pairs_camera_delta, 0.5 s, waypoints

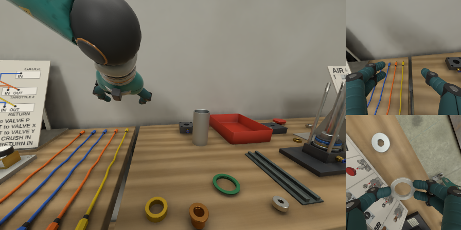R 660 79 312, 0 96 29, -36 27 -89, 40, tips 0 -31 130, 12 25 131, -12 26 131. L -135 -49 374, -26 20 94, 96 17 23, 74, tips 0 46 146, 12 -45 147, -12 -45 146. Base. Head -9 17. Camera 240, 0 -96 -30

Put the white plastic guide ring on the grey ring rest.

R: position x=-80 y=-158 z=-1 rotation rx=-0.1 ry=+0.0 rz=+0.1 grip=-14 thumb thumb_x=+0 thumb_y=+4 thumb_z=-1 index index_x=+0 index_y=-4 index_z=-2 middle middle_x=+0 middle_y=-2 middle_z=-1 | L: position x=+0 y=+0 z=+0 grip=+1 index index_x=+0 index_y=+0 index_z=+0 middle middle_x=+0 middle_y=+0 middle_z=+0 | base forward=+0 left=+0 turn_left=+0.0 | head pan=-0.1 tilt=+0.0
